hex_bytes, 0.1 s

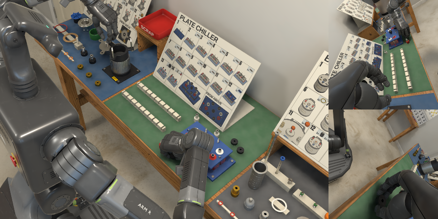R 33 1085 748, 12 97 23, -87 0 49, 17, tips 15 30 124, 24 62 126, 6 64 125, -10 40 62, -21 40 56. L -217 839 1111, 0 100 0, -87 0 49, 14, tips 15 -32 124, 24 -61 126, 6 -61 125, -10 -40 66, -22 -40 59. Base. Camera 1103, 0 75 67, 100 0 0

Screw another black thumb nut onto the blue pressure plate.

7D5800760800800800F958008008008008008008008008008008007ED800800800800800800800800800DAC800800800800800800800800800800800800800800800800800800
